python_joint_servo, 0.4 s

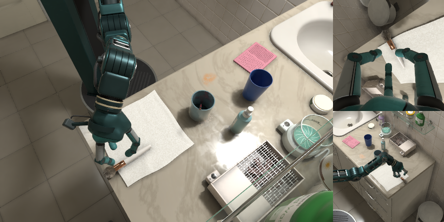R joints 67 65 58 -26 -74 -141, 299 -651 88, 9 -29 -95, 30 92 -25, 38, tips 0 -27 152, 24 14 152, -23 14 152. Torso joints 486. Camera 448 -810 670, -7 47 -88, 98 18 2
arm.servo_j([1.172, 1.134, 1.016, -0.461, -1.287, -2.461])
arm.gripper.move(0.038)
arm.move_thumb(0.000, -0.027, 0.152)
arm.move_index(0.024, 0.014, 0.152)
arm.move_middle(-0.023, 0.014, 0.152)
torso.move(0.486)

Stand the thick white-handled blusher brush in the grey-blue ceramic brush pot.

arm.servo_j([1.181, 1.121, 0.953, -0.465, -1.215, -2.432])
arm.gripper.move(0.039)
arm.move_middle(-0.024, 0.014, 0.152)
